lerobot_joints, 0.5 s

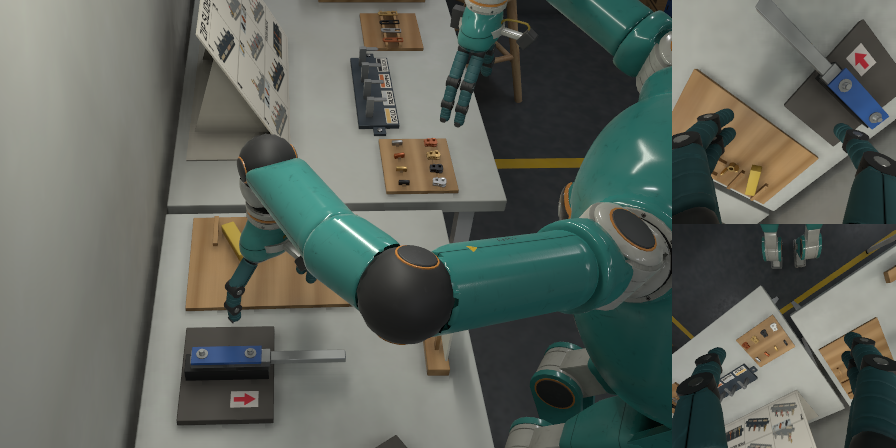R joints 126 50 -50 113 116 -111 10, 368 -53 242, 0 0 -100, 0 100 0, 126, tips 0 -75 146, 12 74 147, -12 74 147. L joints 139 91 -112 106 -72 78 106, 495 341 92, 0 0 -100, 37 93 0, 110, tips 0 65 145, 12 -62 147, -12 -63 147. Torso joints 363. Camera 79 996 971, 32 -65 -69, -88 -47 3
{"right_j1.pos": 126.3, "right_j2.pos": 49.9, "right_j3.pos": -50.3, "right_j4.pos": 113.4, "right_j5.pos": 116.2, "right_j6.pos": -110.9, "right_j7.pos": 9.8, "right_grip.pos": 100, "right_thumb_x.pos": 0.0, "right_thumb_y.pos": -74.9, "right_thumb_z.pos": 145.6, "right_index_x.pos": 11.5, "right_index_y.pos": 73.6, "right_index_z.pos": 146.7, "right_middle_x.pos": -11.5, "right_middle_y.pos": 73.6, "right_middle_z.pos": 146.7, "left_j1.pos": 139.4, "left_j2.pos": 90.8, "left_j3.pos": -111.9, "left_j4.pos": 105.7, "left_j5.pos": -72.4, "left_j6.pos": 78.4, "left_j7.pos": 105.7, "left_grip.pos": 88, "left_thumb_x.pos": 0.0, "left_thumb_y.pos": 65.0, "left_thumb_z.pos": 145.3, "left_index_x.pos": 11.5, "left_index_y.pos": -62.3, "left_index_z.pos": 146.6, "left_middle_x.pos": -11.5, "left_middle_y.pos": -62.8, "left_middle_z.pos": 146.7, "t1.pos": 362.5}

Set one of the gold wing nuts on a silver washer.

{"right_j1.pos": 126.3, "right_j2.pos": 49.9, "right_j3.pos": -50.3, "right_j4.pos": 113.4, "right_j5.pos": 116.1, "right_j6.pos": -110.9, "right_j7.pos": 9.8, "right_grip.pos": 100, "right_thumb_x.pos": 0.0, "right_thumb_y.pos": -74.9, "right_thumb_z.pos": 145.6, "right_index_x.pos": 11.5, "right_index_y.pos": 73.6, "right_index_z.pos": 146.8, "right_middle_x.pos": -11.5, "right_middle_y.pos": 73.6, "right_middle_z.pos": 146.8, "left_j1.pos": 138.8, "left_j2.pos": 86.8, "left_j3.pos": -110.7, "left_j4.pos": 106.0, "left_j5.pos": -71.8, "left_j6.pos": 77.3, "left_j7.pos": 109.4, "left_grip.pos": 75, "left_thumb_x.pos": 0.0, "left_thumb_y.pos": 59.0, "left_thumb_z.pos": 145.5, "left_index_x.pos": 11.5, "left_index_y.pos": -53.0, "left_index_z.pos": 146.5, "left_middle_x.pos": -11.5, "left_middle_y.pos": -53.2, "left_middle_z.pos": 146.6, "t1.pos": 362.6}
